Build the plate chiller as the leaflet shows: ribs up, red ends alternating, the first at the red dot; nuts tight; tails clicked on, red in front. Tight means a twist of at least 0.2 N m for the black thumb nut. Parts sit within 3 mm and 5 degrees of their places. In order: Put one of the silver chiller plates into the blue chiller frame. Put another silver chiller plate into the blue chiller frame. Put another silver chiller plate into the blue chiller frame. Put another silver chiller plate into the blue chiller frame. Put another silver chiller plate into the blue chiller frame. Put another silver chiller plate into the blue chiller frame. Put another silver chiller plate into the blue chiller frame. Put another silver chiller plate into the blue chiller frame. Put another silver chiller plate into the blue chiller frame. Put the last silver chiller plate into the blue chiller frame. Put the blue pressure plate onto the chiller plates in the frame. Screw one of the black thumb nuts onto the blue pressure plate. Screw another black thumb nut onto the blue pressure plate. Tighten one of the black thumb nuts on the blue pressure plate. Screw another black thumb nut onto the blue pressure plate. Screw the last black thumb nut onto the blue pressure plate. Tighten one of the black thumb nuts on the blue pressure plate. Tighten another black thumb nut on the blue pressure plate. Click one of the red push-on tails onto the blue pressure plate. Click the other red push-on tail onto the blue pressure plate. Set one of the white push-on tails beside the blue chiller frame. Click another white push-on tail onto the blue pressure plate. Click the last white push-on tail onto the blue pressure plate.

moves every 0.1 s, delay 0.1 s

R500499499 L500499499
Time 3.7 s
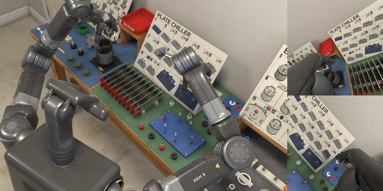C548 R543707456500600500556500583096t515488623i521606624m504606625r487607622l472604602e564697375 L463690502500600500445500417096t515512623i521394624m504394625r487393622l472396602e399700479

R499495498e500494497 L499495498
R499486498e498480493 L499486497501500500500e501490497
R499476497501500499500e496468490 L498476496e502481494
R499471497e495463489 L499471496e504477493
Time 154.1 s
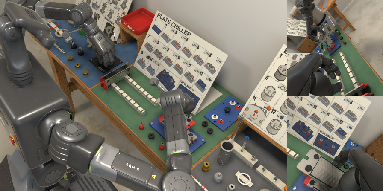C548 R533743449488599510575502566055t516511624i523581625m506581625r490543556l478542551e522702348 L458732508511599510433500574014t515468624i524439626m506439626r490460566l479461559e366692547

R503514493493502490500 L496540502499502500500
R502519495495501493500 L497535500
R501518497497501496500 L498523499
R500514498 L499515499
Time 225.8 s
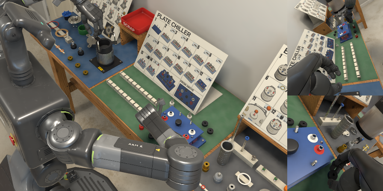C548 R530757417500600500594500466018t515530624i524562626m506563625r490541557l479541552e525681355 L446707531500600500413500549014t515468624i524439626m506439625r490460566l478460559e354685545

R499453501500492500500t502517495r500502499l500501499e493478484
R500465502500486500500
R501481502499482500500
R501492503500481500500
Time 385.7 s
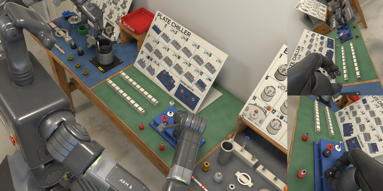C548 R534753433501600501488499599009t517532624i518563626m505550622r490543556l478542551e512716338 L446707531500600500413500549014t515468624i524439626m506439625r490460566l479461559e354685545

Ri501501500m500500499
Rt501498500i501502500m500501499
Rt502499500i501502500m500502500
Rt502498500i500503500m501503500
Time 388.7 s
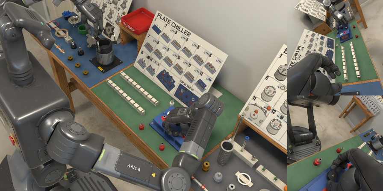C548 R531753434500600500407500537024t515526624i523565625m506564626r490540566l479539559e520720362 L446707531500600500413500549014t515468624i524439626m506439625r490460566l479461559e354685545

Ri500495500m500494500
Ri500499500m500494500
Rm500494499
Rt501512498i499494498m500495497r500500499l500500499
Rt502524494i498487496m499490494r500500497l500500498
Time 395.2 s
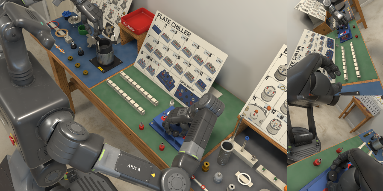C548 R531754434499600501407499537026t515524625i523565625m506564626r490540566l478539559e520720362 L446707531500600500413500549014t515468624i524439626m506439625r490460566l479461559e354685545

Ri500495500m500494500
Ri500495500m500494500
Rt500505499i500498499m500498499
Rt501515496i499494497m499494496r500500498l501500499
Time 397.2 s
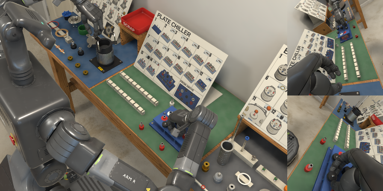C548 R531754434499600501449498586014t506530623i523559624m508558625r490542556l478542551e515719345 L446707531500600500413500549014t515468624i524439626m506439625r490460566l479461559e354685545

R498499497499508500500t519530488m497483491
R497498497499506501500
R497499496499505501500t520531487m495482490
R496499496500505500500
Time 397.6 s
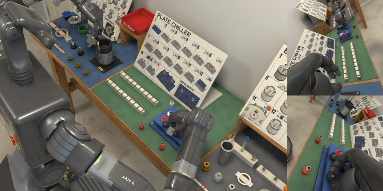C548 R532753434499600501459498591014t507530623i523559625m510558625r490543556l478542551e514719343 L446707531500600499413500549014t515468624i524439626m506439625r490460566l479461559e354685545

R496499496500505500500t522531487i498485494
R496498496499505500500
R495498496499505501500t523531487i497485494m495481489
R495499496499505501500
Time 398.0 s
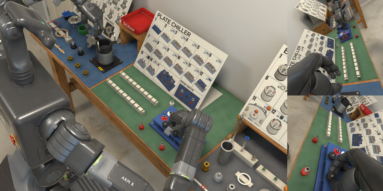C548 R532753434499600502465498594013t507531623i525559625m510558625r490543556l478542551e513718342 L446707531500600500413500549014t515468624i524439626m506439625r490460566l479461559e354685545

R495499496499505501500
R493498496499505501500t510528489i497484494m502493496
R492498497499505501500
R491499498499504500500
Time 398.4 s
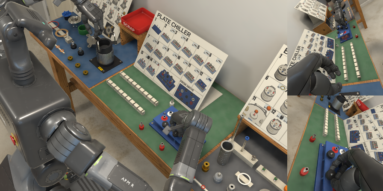C548 R533753433499600502472498596005t508535622i524562626m505548620r490543556l478542551e513717340 L446707531500600500413500549014t515468624i524439626m506439625r490460566l479461559e354685544

R490499498499504501500t510526489i496478492m500493498
R490500497499504501500
R490500497499504501500
R489501497499504501500t512523490i493478492m499492496
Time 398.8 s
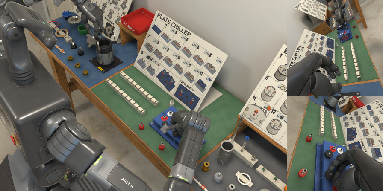C548 R533753434500600502480498598000t506541621i527561626m506547621r490543556l478542551e512717338 L446707531500600500413500549014t515468624i524439626m506439625r490460566l479461559e354685544

R489501497499504502500
R489502497499508502500t512523490i493477492m499491496
R489502497499511503500m499490495
R489503497499513503500t512523490i495475491
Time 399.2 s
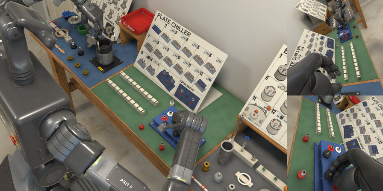C548 R533752433501600502490498599000t507544620i525562627m505548623r490543556l478542551e511716336 L446707531500600500413500549014t515468624i524439626m506439625r490460566l479461559e354685544

R489504498499514503500m500488493
R489504498498514503500
R489504497498513503500i498475490m499487492
R490504497499514502500m500486492
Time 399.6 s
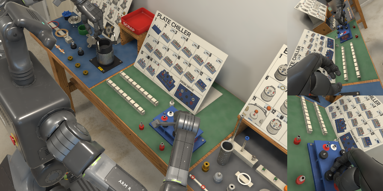C548 R533752433500600502511498599000t506546619i521561627m504550625r490543556l478542551e510715334 L446707531500600500413500549014t515468624i524439626m506439625r490460566l479461559e354685544

R490504497499514502500
R489504497499513503500t510520491
R489504497499514503500m498484491
R489504497499514503500
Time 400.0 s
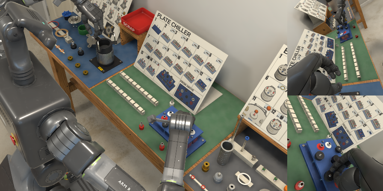C548 R533752433501600503531497595000t507548619i522560627m506551625r490543556l478542551e509715333 L446707531500600500413500549014t515468624i524439626m506439625r490460566l479461559e354685544

R489505498499514503500
R489505498498514503500t511518491
R489505497498514503500
R489505497499514503500
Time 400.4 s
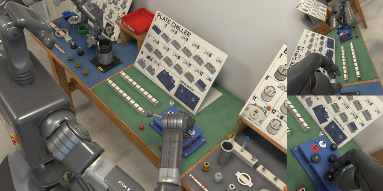C548 R533752433501600502550498586000t507549619i522558627m507552626r490543556l478542551e509717334 L446707531500600500413500549014t515468624i524439626m506439625r490460566l479461559e354685544

R489504497499513502500
R489504497499508502500
hold
hold
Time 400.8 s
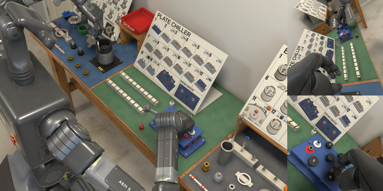C548 R533752433501600503563497578000t506551618i522558627m507554627r490543556l478542551e509718335 L446707531500600500413500549014t515468624i524439626m506439625r490460566l479461559e354685544

R492503499
R494502500
R495498500
R496493500e504496503
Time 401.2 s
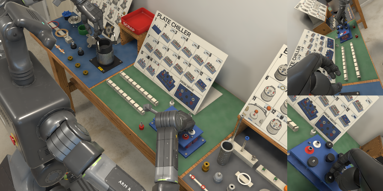C548 R533752434500600503563498578000t506550618i522557626m507553627r490543556l478542551e510719336 L446707531500600500413500549014t515468624i524439626m506439625r490460566l479461559e354685544

R494486499t511517492i498479491m497480489
R494484497t510516492i499485494m497481489
R496488498t509516492m497481489
R500500500500500500500t510518491m497481488
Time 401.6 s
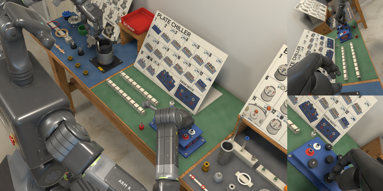C548 R532747433499600502563499578000t509550619i520541621m507554628r490543556l478542551e511716336 L445707531500600500413500549014t515468624i524439626m506439625r490460566l479461559e354685545

hold
Ri500495497
hold
hold
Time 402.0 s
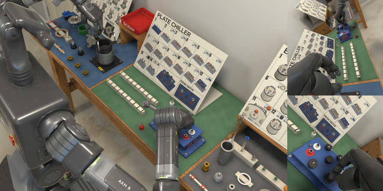C548 R532748434499600502563499578000t509550619i519540620m507554628r490543556l478542551e511717336 L446707531500600500413500549014t515468624i524439626m506439625r490460566l479461559e354685545

R499498498i500495498m497481489
R499496497500497500500t509511494i501499499m498486491r500500501l500499501
R500497498500480500500t507494502i502511503m499502497r500497503l501499504
R501499499500462500500t505476505i503524505m499514499r500498506l500499505
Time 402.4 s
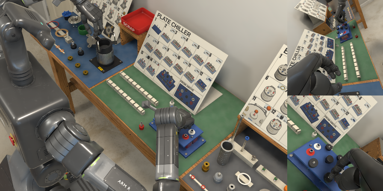C548 R532747433499600501554499584000t509551618i521542621m507556627r490542557l478541552e511715335 L446707531500600500413500549014t515468624i524439626m506439625r490460566l479461559e354685545

R501499500500453500500t504472506i504525505m500514499r500498509l501498505
R501499500501450500500t504474505i502520503m500512499l500499503
R500499501501449501500i501512501l500500503
R500499500500449501500i500506500l500500502
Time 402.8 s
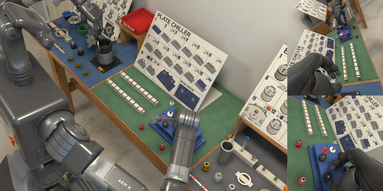C548 R532747433498600500487499599030t514524624i524567625m507570626r490540565l478540557e513714338 L446707531500600500413500549014t515468624i524439626m506439625r490460566l479461559e354685545

R500499500500448500500
R500499500501447500500
R499499500500447500500l501500501
R499499500500449500500
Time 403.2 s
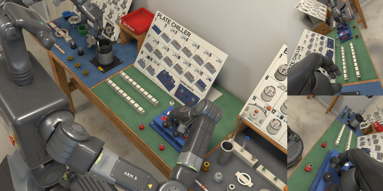C548 R532747433497600500423498564033t515522624i524571625m507571625r490540566l478540559e519718355 L446707531500600500413500549014t515468624i524439626m506439625r490460566l479461559e354685545

R499502500500465499500e510493530
R500507500500484499500l500499501
R500510498
R499511498500500499500e500501497
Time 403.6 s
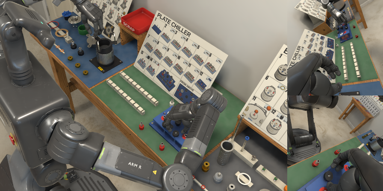C548 R532750433498600499407499536033t515522624i524571625m507571625r490540566l479539560e521717363 L446707531500600500413500549014t515468624i524439626m506439625r490460566l479461559e354685545

R499509499
R499507499500500499500
R499505499
R500503499
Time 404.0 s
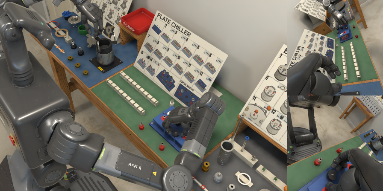C548 R532753433499600499407500537033t515522624i524571625m507571625r490540566l479539560e521717362 L446707531500600500413500549014t515468624i524439626m506439625r490460566l479461559e354685545

R500501499
R500500499
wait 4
R499499499
hold
hold
R498499499i500498500m500498500
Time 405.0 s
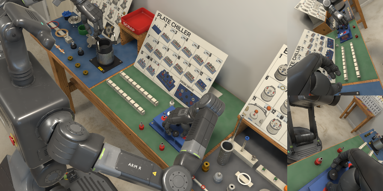C548 R532754433499600499407500537033t515523624i524571625m507571625r490540566l479539560e521717362 L446707531500600500413500549014t515468624i524439626m506439625r490460566l479461559e354686545

R497499500t500504501i500495500m500495500
Ri500495500m500495500
Rt500504500i500495500m500494500
Rt500506500i500495500m500494500
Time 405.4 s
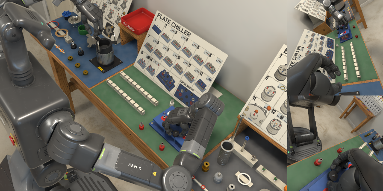C548 R531754433499600499407500537025t515526625i524565625m507565625r490540566l479539560e521718362 L446707531500600500413500549014t515468624i524439626m506439625r490460566l479461559e354686545

Rt500506500i500495500m500494500
Rt500501500i500494500m500494500
Rt500503499i500499499m499498499
Rt501515496i499494498m499494497r500501499l500501498
Rt503528490i498489495m499489494r500500497l501500497
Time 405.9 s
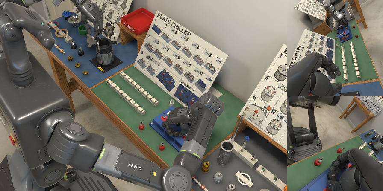C548 R531754433499600499407500537019t515527625i524562625m506561625r490540565l479539560e521718362 L446707531500600500413500549014t515468624i524439626m506439625r490460566l479461559e354686545

Rt504535486i497485495m499485493
R499499499501501500500t504533486i497485494r500500497l501500497
R498498500501503500500i497484494r500500497
R498498500500506499500m500485493l500500497
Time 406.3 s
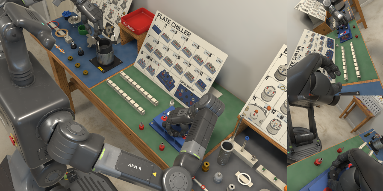C548 R532754433499600500408499538016t514530624i524561625m505560625r491540562l479539556e521718361 L446707531500600500413500549014t515468624i524439626m506439625r490460566l479461559e354686545

R498498500500509499500r500500497l500500498
R498498500500511500500l500500498
R499498500500513500500r500501497l500501498
R499498500500514500500
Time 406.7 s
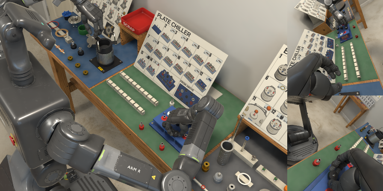C548 R531754433500600499414500552016t512530624i525559625m507561625r491540559l479539553e520718357 L446707531500600500413500549014t515468624i524439626m506439625r490460566l479461559e354686545

R499498500501515500500
R499498500501514500500t509533487i496486495m499484492r499501499l500501499
R500498501500509500500t511533487i496487495r499501499
hold
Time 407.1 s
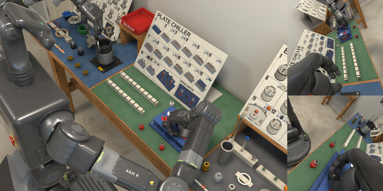C548 R531754433500600500425500566016t509530624i524559625m508561626r490541557l479541552e518718353 L446707531500600500413500549014t515468624i524439626m506439625r490460566l479461559e354686545

Rt513533486i497486494m497483491r500501499l500501499
hold
R500499500500501500500
R499499500500504500500t513533486i496484494m501487494r500501499
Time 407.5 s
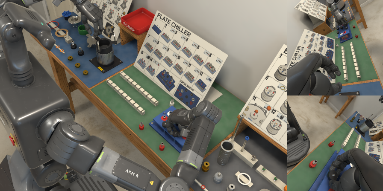C548 R532754433499600500425500566014t511530624i525560625m504557624r490542556l478542551e519718353 L446707531500600500413500549014t515468624i524439626m506439625r490460566l479461559e354686545

R498499499500508500500
R497499499500510500500
R497499498500510500500
R497499497500509500500
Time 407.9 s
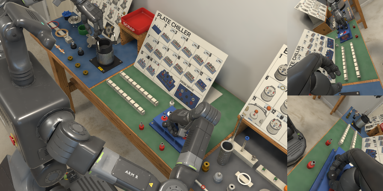C548 R532754434499600500434500575015t511530624i523561625m506558624r490543556l478542551e517718350 L446707531500600500413500549014t515468624i524439626m506439625r490460566l479461559e354685545

R497499497500508500500
Rt515533486i497483493
hold
hold
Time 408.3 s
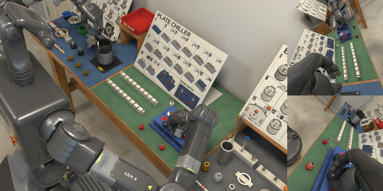C548 R532754434499600501439499579015t510530624i523561625m506559625r490543556l478542551e517717348 L446707531500600500413500549014t515468624i524439626m506439625r490460566l479461559e354685545

R498499498t509518495i499491497m499493497
R499499498t499500500i501500500m500499500
Rt500499500i500501500m500501500
Rt500499500i499502500m500502500
Rt501499500i499502500
R499498499t501498500i500503500m500502500
R498488500t504493500i500508500m501509500r500499504l500499503
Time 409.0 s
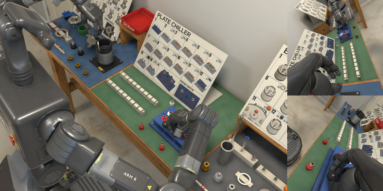C548 R532754433499600500439499579020t508528624i523564626m506561625r490543556l478542551e517717348 L446707531500600500413500549014t515468624i524439626m506439625r490460566l479461559e354686545

R497479502500498499500t506493500i500508500m501512500
R494480506500491499500t505496500i500505500m500509500r500498507l501498506
R490490511500485500500t503500500m500503500l500499503
R488497514500483500500r500500504l500500503
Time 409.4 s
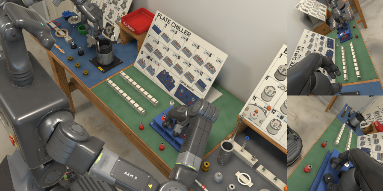C548 R530747435500600500433500574036t514521624i523571626m507572625r490541561l478540555e519716353 L446707531500600500413500549014t515468624i524439626m506439625r490460566l479461559e354685545

R488499515500482500500r500500502l500500502
R488500515500482500500m500499500r500500502
R487500514500482500500
R488505511500485500500r500500502l500500501
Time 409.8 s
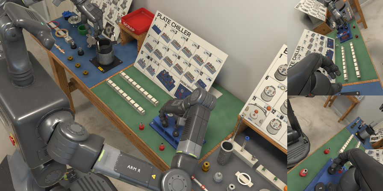C548 R525747442500600500416500554034t515522624i523571626m507571625r490541565l478540558e521718364 L446707531500600500413500549014t515468624i524439626m506439625r490460566l479461559e354686545

R491509509500488500500
R494510504500493500500
R498508501l501499501
R499506499e500499498
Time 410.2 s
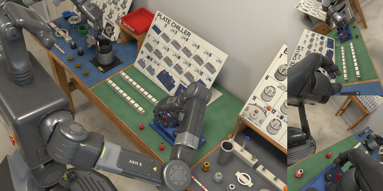C548 R522751445500600500409500542034t515523624i523571626m507571625r490541566l478540559e521720368 L446707531500600500413500549014t515468624i524439626m506439625r490460566l479461559e354685545

R500506499500500500500
R500503499
R500502499
hold
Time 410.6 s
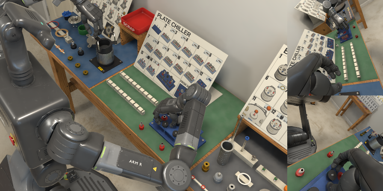C548 R522753445500600500409500542034t515523624i523571626m507571625r490541566l479539560e521720368 L446707531500600500413500549014t515468624i524439626m506439625r490460566l479461559e354685545

hold
hold
R498500499t500504500i500494499m500496500
R498501498
Rt500504500i500494500m500496500
